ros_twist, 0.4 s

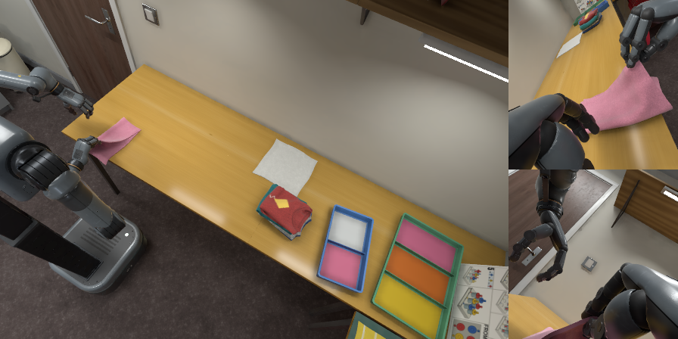R 339 18 930, 81 17 -56, 55 12 83, 0, tips 15 39 124, 24 52 125, 6 50 125, -13 47 121. L 428 175 938, 0 0 -100, -38 92 0, 50, tips 17 -14 123, 27 -80 125, 6 -80 125, -16 -80 121. Base. Camera -48 -911 2115, 48 16 -86, 48 -87 11

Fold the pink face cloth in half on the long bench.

right_twist: {linear: {x: 0.016, y: 0.072, z: 0.029}, angular: {x: 0.00, y: 0.00, z: 0.00}}
right_gripper: {position: 0.000}
right_thumb: {thumb_x: 0.000, thumb_y: 0.000, thumb_z: 0.000}
right_index: {index_x: 0.000, index_y: 0.000, index_z: 0.000}
right_middle: {middle_x: 0.000, middle_y: 0.000, middle_z: 0.000}
right_ring: {ring_x: 0.000, ring_y: 0.000, ring_z: 0.000}
left_twist: {linear: {x: 0.000, y: 0.000, z: 0.000}, angular: {x: 0.00, y: 0.00, z: 0.00}}
left_gripper: {position: 0.050}
left_thumb: {thumb_x: 0.000, thumb_y: 0.000, thumb_z: 0.000}
left_index: {index_x: 0.000, index_y: 0.000, index_z: 0.000}
left_middle: {middle_x: 0.000, middle_y: 0.000, middle_z: 0.000}
left_ring: {ring_x: 0.000, ring_y: 0.000, ring_z: 0.000}
cmd_vel: {linear: {x: 0.000, y: 0.000}, angular: {z: 0.000}}
